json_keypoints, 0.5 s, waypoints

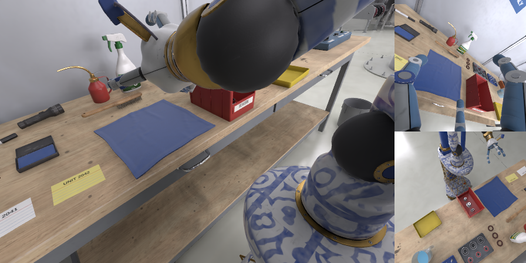R 394 186 1196, 95 -15 -29, -9 -98 19, 135, tips 0 -76 147, 65 38 147, -66 38 147. Camera 57 353 1306, 64 -49 -60, -65 -75 -8
{"arm": {"points": [280.1, 204.1, 1231.1, 401.0, 262.2, 1181.8, 386.3, 110.5, 1211.1], "thumb": [0.0, -75.7, 147.0], "index": [65.5, 37.8, 147.2], "middle": [-65.5, 37.8, 147.2]}}

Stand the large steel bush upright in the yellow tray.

{"arm": {"points": [370.1, 203.3, 1243.7, 481.4, 263.7, 1199.8, 488.7, 146.2, 1218.5], "thumb": [0.0, -61.0, 146.5], "index": [46.7, 26.7, 146.7], "middle": [-46.7, 26.7, 146.7]}}
